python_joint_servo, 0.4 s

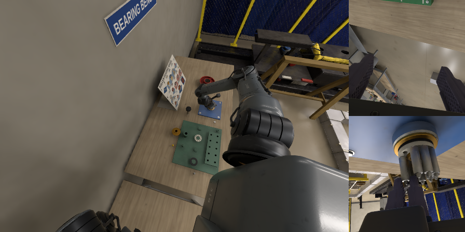R joints -4 76 -42 76 -68 -42 39, 112 -726 955, -44 -55 -71, 78 -63 0, 10. L joints 118 19 -123 135 -70 43 11, 200 189 1239, -53 37 -76, -15 -93 -35, 94. Torso joints 649. Base. Head -66 60. Camera 187 -61 1765, 20 -45 -87, -91 -41 0
right.servo_j([-0.073, 1.319, -0.740, 1.319, -1.191, -0.735, 0.684])
right.gripper.move(0.010)
left.servo_j([2.056, 0.329, -2.138, 2.353, -1.213, 0.742, 0.195])
left.gripper.move(0.094)
torso.move(0.649)
base.move(0.000, 0.000, 0.000)
head.move(-1.150, 1.052)

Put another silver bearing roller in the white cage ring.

right.servo_j([-0.070, 1.312, -0.741, 1.311, -1.185, -0.739, 0.677])
right.gripper.move(0.025)
head.move(-1.149, 1.051)
